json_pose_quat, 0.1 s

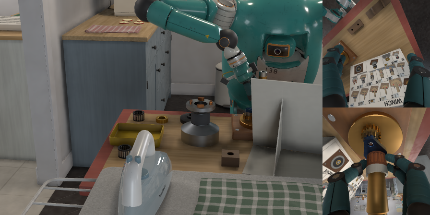R 406 -152 103, 19 48 -86, -93 36 0, 34, tips 0 -26 145, 12 25 146, -12 25 147. L 480 151 303, 0 0 -100, 75 67 0, 126, tips 0 75 145, 12 -74 147, -12 -74 147. Camera 1777 -532 610, -93 4 -35, 4 100 0
{"right": {"position": [0.406, -0.152, 0.103], "rotation": [0.220, -0.544, 0.796, 0.149], "gripper": 0.034, "thumb": [0.000, -0.026, 0.145], "index": [0.012, 0.025, 0.146], "middle": [-0.012, 0.025, 0.147]}, "left": {"position": [0.480, 0.151, 0.303], "rotation": [0.000, 0.408, 0.913, 0.000], "gripper": 0.126, "thumb": [0.000, 0.075, 0.145], "index": [0.012, -0.074, 0.147], "middle": [-0.012, -0.074, 0.147]}}

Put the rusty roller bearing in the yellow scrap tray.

{"right": {"position": [0.405, -0.153, 0.109], "rotation": [0.220, -0.544, 0.796, 0.148], "gripper": 0.019, "thumb": [0.000, -0.013, 0.141], "index": [0.012, 0.017, 0.144], "middle": [-0.012, 0.015, 0.144]}, "left": {"position": [0.479, 0.151, 0.303]}}
